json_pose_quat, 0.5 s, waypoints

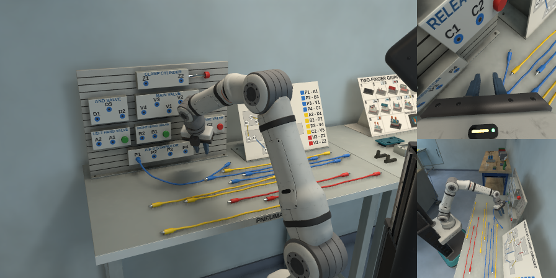R 456 -472 91, -4 -50 -87, -100 8 0, 27. Base. Camera 149 679 606, 22 -90 -37, -97 -24 0
{"arm": {"position": [0.456, -0.472, 0.091], "rotation": [0.189, 0.654, -0.711, 0.177], "gripper": 0.027}, "base": [0.000, 0.000, 0.000]}

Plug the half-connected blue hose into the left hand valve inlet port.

{"arm": {"position": [0.377, -0.514, 0.089], "rotation": [0.194, 0.548, -0.803, 0.134]}}
